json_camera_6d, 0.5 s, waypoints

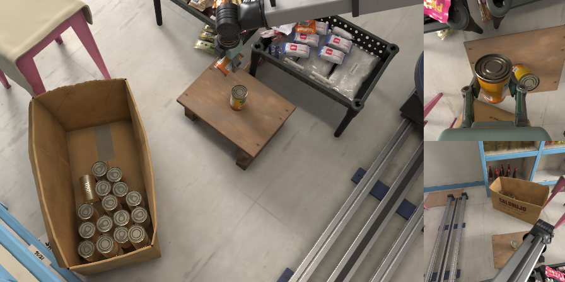R 54 -255 1445, 4 34 94, 70 66 -27, 51. Base. Camera 1484, 3 -40 -92
{"arm": {"position": [0.054, -0.255, 1.445], "rotation": [0.714, -0.666, 0.214, 0.699, 0.663, -0.269], "gripper": 0.051}, "base": [0.000, 0.000, 0.000]}

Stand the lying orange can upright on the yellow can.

{"arm": {"position": [0.072, -0.233, 1.406], "rotation": [0.365, -0.893, -0.263, 0.899, 0.412, -0.148], "gripper": 0.041}, "base": [0.000, 0.000, 0.000]}
